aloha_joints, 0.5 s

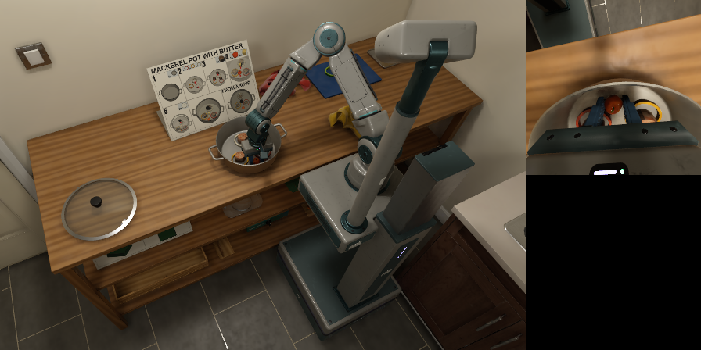R joints -3 50 55 123 -65 44 -72, 340 307 22, 0 0 -100, 10 100 0, 32. Torso joints 548. Base. Camera -474 727 1207, 51 -28 -81, -44 -90 3
[-0.059, 0.877, 0.963, 2.148, -1.132, 0.768, -1.250, 0.29, 0.548, 0.000, 0.000, 0.000]

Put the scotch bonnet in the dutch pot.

[-0.059, 0.877, 0.963, 2.147, -1.132, 0.768, -1.251, 0.43, 0.548, 0.000, 0.000, 0.000]
